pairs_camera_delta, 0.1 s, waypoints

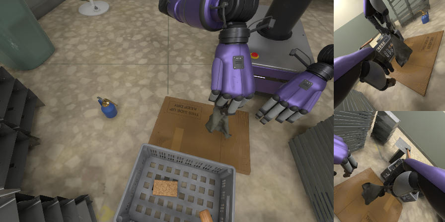R 241 -25 621, 0 51 86, 5 86 -51, 0, tips 26 70 218, 41 90 219, 11 91 219, -18 75 98, -39 73 89. L 487 20 749, -16 63 76, 76 -42 50, 29, tips 26 -54 217, 42 -110 219, 11 -110 219, -17 -71 115, -38 -68 104. Camera 803, 0 -53 -85

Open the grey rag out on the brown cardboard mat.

R: position x=-47 y=+12 z=+50 rotation rx=-1.4 ry=+0.1 rz=+0.3 thumb thumb_x=+3 thumb_y=+28 thumb_z=-11 index index_x=-3 index_y=-13 index_z=-5 middle middle_x=-1 middle_y=-13 middle_z=-7 ring ring_x=-1 ring_y=+0 ring_z=+0 little little_x=+1 little_y=-1 little_z=+0 | L: position x=-1 y=+1 z=+0 rotation rx=+0.3 ry=-0.2 rz=-0.3 grip=-1 thumb thumb_x=+0 thumb_y=+0 thumb_z=+0 index index_x=+0 index_y=+0 index_z=+0 middle middle_x=+0 middle_y=+0 middle_z=+0 ring ring_x=+0 ring_y=+0 ring_z=+0 little little_x=+0 little_y=+0 little_z=+0
